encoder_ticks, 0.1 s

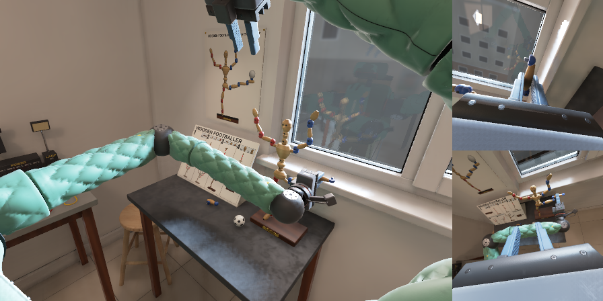R joints 128 37 -71 106 -82 97 -110, 624 -74 647, 61 19 -77, 12 -98 -15, 32. L joints 96 10 -98 97 4 -87 11, 893 -189 265, 100 2 2, 2 -5 -100, 15. Torso joints 470. Camera 216 -413 630, 66 63 -39, 70 -72 2
3500,2472,1238,3255,1112,3154,800,32,3145,2163,929,3154,2089,1053,2172,15,470

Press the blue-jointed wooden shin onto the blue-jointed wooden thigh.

3500,2472,1238,3255,1112,3154,800,32,3150,2159,925,3160,2106,1046,2148,0,470
